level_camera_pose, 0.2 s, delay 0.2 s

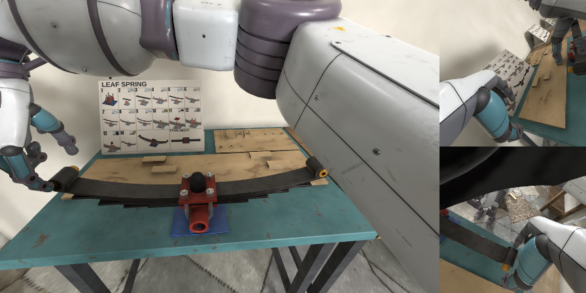R -336 216 282, -1 95 31, 3 31 -95, 46, tips 21 13 153, 21 103 154, 9 54 93. L -529 206 405, 19 97 18, -69 26 -68, 57, tips 21 -19 153, 30 -97 155, 6 -96 155. Base. Head -4 31. Camera 392, 0 52 86, 100 0 0
R416554320499595531503531405046t500500500i500500500m500500500 L368552351519597518431526432057t500500500i500500500m500500500 B500500500 E500500

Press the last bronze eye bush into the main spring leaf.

R416549320504597526488526404046m500501500
